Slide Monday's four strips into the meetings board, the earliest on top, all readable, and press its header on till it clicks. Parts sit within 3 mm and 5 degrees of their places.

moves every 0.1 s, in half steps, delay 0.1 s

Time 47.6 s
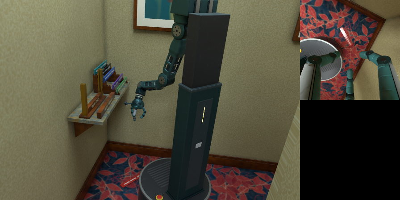C525 R485731656493599507529495596058t500463653i532519653m468519652e534643627

R500544500e500544500
R500542500e500544500
R500540500e501544498
R500544500e500544500
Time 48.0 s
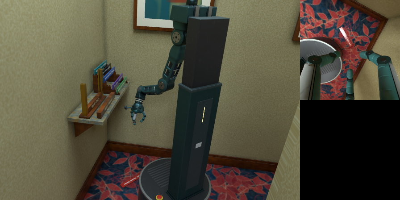C525 R485740656493599507529495596058t500463653i532519653m468519652e534652627

R500546500e500544500
R500546500e498544501
R500544500e500544500
R500542500e502544499
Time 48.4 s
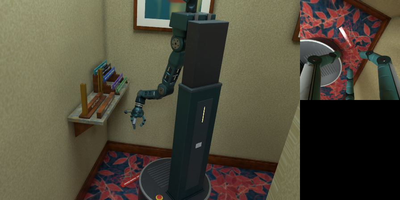C525 R485750656493600507529495596058t500463653i532519653m468519652e534661627

R500542500e500544500
R500542500e500544500
R500544500e500544500
R500544500e500544500
